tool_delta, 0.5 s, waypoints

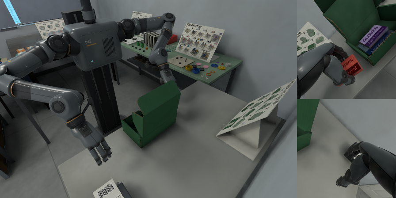R -214 529 354, 0 100 0, 76 0 -66, 77, tips 17 0 124, 28 93 125, 6 94 125, -17 93 121. L 86 549 750, 1 100 0, -46 0 89, 54, tips 17 -10 123, 27 -81 125, 6 -81 125, -16 -80 121. Base. Camera 1458, -2 62 78, 100 4 0

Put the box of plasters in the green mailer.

R500501500500500500501t500499500i500500500m500500500r500500500 L635441505499501480485t501483498i499510499m500505499r500503500 B500500500
